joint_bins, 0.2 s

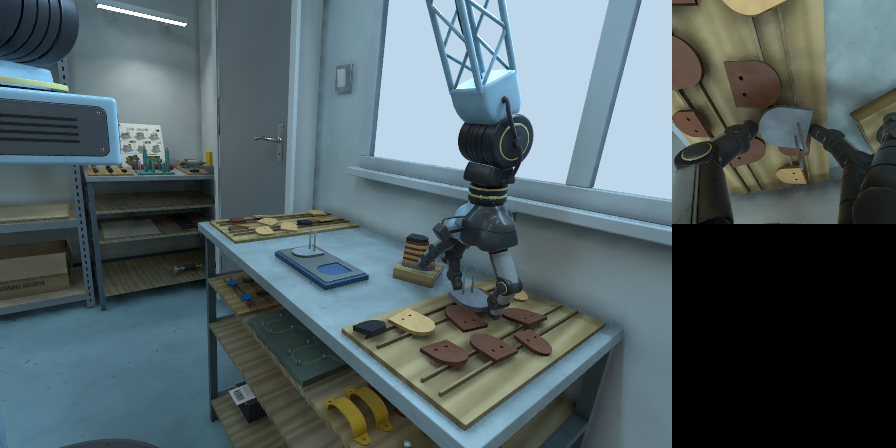R joints 36 54 12 99 -15 23 -91, 701 -306 38, 12 1 -99, 25 97 4, 69, tips 0 -47 176, 30 124 157, 0 45 178, -30 124 157. Torso joints 553. Base. Camera 134 -631 307, 57 78 -25, 81 -58 7

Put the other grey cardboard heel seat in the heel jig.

128 128 128 128 128 128 128 99 128 130 128 128 128 128 128 126 128 128 128 128 128 128 128 128
